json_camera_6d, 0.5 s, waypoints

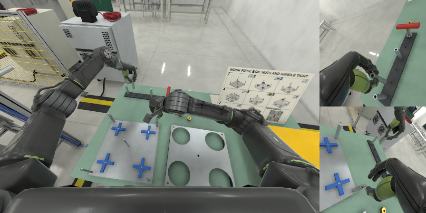R -16 38 541, -1 58 82, -55 -68 48, 19, tips 15 30 124, 24 64 125, 6 65 125, -10 40 66, -21 39 60. L -179 -172 694, 1 62 78, -73 54 -42, 6, tips 15 -35 124, 24 -56 125, 6 -57 125, -10 -41 58, -21 -40 53. Base. Head 0 52. Camera 590, 0 -62 -79
{"right": {"position": [-0.016, 0.038, 0.541], "rotation": [-0.833, 0.447, -0.326, -0.553, -0.682, 0.478], "gripper": 0.019, "thumb": [0.015, 0.030, 0.124], "index": [0.024, 0.064, 0.125], "middle": [0.006, 0.065, 0.125], "ring": [-0.010, 0.040, 0.066], "little": [-0.021, 0.039, 0.060]}, "left": {"position": [-0.179, -0.172, 0.694], "rotation": [0.686, 0.565, -0.458, -0.728, 0.541, -0.422], "gripper": 0.006, "thumb": [0.015, -0.035, 0.124], "index": [0.024, -0.056, 0.125], "middle": [0.006, -0.057, 0.125], "ring": [-0.010, -0.041, 0.058], "little": [-0.021, -0.040, 0.053]}, "base": [0.000, 0.000, 0.000], "head": [-0.001, 0.902]}

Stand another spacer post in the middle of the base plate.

{"right": {"position": [-0.016, 0.038, 0.541], "rotation": [-0.833, 0.447, -0.326, -0.553, -0.682, 0.478], "gripper": 0.019, "thumb": [0.015, 0.029, 0.124], "index": [0.024, 0.063, 0.125], "middle": [0.006, 0.064, 0.125], "ring": [-0.010, 0.040, 0.066], "little": [-0.021, 0.039, 0.060]}, "left": {"position": [-0.178, -0.203, 0.654], "rotation": [0.685, 0.564, -0.461, -0.728, 0.539, -0.422], "gripper": 0.000, "thumb": [0.018, -0.047, 0.120], "index": [0.022, -0.049, 0.123], "middle": [0.006, -0.051, 0.122], "ring": [-0.010, -0.042, 0.056], "little": [-0.021, -0.041, 0.051]}, "base": [0.000, 0.000, 0.000], "head": [-0.001, 0.902]}
